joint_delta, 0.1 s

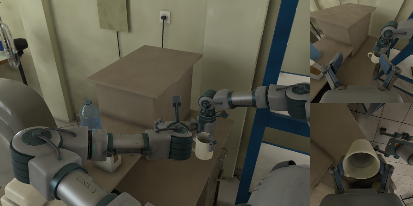R joints 92 17 -113 62 -78 72 -60, 606 -120 188, 0 -1 -100, -97 -23 0, 78. L joints 102 42 -105 137 18 -71 96, 499 59 414, 88 -32 -35, -34 -94 0, 96. Torso joints 454. Base. Camera -142 321 901, 82 -24 -51, -29 -96 -1

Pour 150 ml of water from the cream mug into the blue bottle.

R543513517533515540513490 L500500500501500499500500
